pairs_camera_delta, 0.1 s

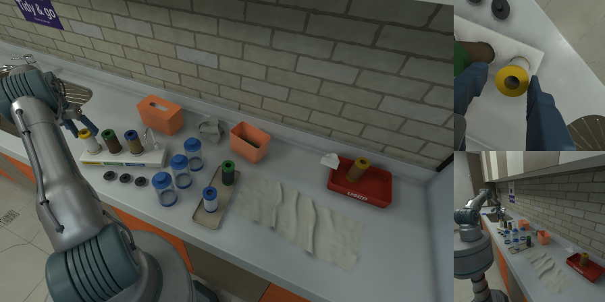R -642 -74 1038, -1 65 76, -100 3 -3, 68. Base. Camera 901, 1 -65 -76

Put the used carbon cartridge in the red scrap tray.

position x=+4 y=-21 z=-25 rotation rx=+1.1 ry=-1.1 rz=-1.0 | base forward=+0 left=+0 turn_left=+0.0
